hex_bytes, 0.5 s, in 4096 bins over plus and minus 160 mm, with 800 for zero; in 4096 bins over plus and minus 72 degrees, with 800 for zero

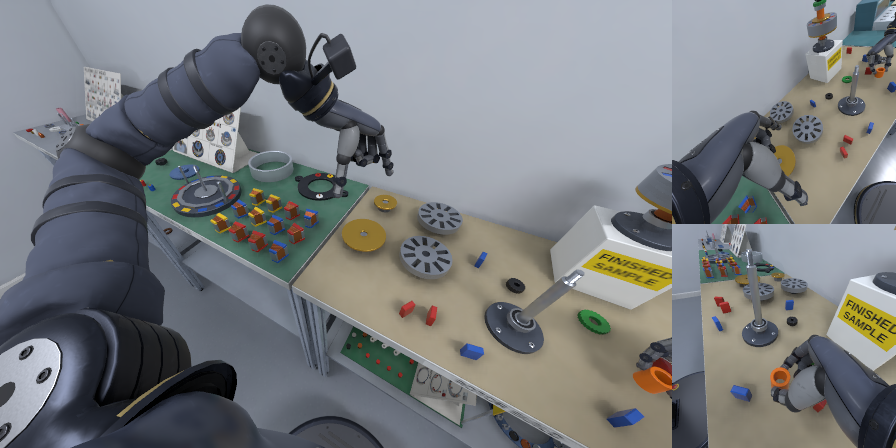R 543 448 103, -53 84 -14, -26 0 97, 14, tips 15 26 124, 15 65 125, 7 44 67, -10 40 60, -21 40 54. L 51 218 344, 15 97 -21, -82 0 -58, 72, tips 15 12 123, 15 -105 124, 6 -44 74, -10 -40 66, -22 -39 60. Base. Camera 521, 0 69 73, 100 0 0

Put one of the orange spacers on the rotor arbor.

CE4A483E17E581082AFEE80080080080080080080280E7CF80180C7E37F781A7CD800800800800800800405800800800800800800800800800800800800800800800800800800
